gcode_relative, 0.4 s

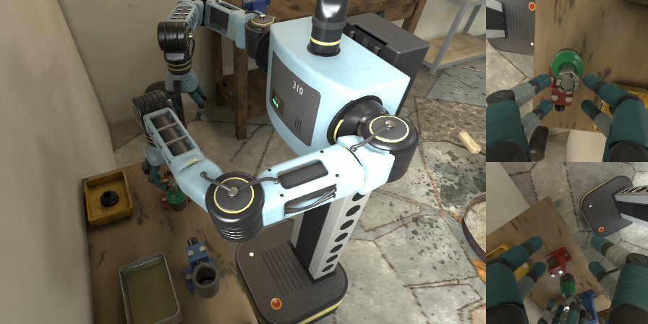R 309 -238 226, 0 0 -100, -87 50 1, 56, tips 19 -36 131, 19 36 131, -19 37 131, -19 -36 131. L 413 -77 156, -1 0 -100, 99 15 -1, 37, tips 19 26 131, 19 -27 131, -19 -26 131, -19 27 131. Base. Camera 457 494 778, -28 -63 -72, -91 41 0

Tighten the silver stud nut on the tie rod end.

T1 G91 G1 X0.0 Y0.0 Z0.0 A0.0 B0.0 C0.0 S56.0
T2 G91 G1 X9.7 Y8.3 Z0.4 A0.1 B0.0 C41.3 S37.3
